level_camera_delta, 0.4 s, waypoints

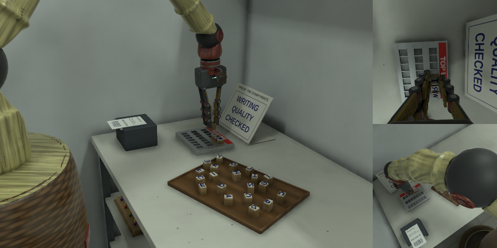R 83 454 1179, 5 100 1, 91 -5 41, 19. Base. Camera 531, 0 37 93, 100 0 0

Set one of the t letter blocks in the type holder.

R500507500501500500490 B500500500
